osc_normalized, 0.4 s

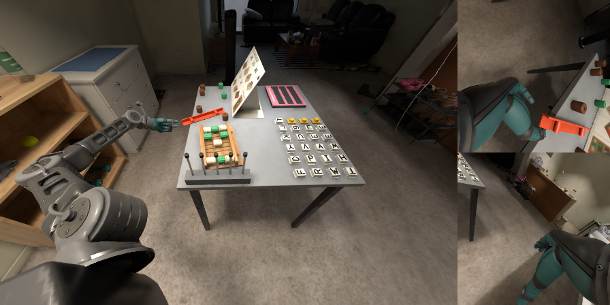R 433 -365 163, 0 0 -100, 100 0 0, 96, tips 15 -12 123, 21 106 124, 4 106 125, -13 107 122. L 242 825 12, 97 -17 -19, 6 -58 82, 39, tips 15 -10 124, 15 -84 125, 7 -43 74, -10 -40 66. Base. Head 63 49. Camera 195 69 556, 30 59 -75, 89 -45 0

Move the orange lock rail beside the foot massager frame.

[0.000, 0.000, 0.000, 0.000, 0.000, 0.000, -1.00, 0.000, 0.000, 0.000, 0.000, 0.000, 0.000, 0.000, 0.000, 0.000, 0.000, 0.000, 0.000, 0.010, -0.008, -0.016, -0.298, -0.040, 0.026, -0.02, 0.003, 0.043, 0.000, 0.000, -0.040, 0.000, 0.000, 0.000, 0.000, 0.000, 0.000, 0.000, 0.000, 0.000, 0.000, 0.000, 0.000]
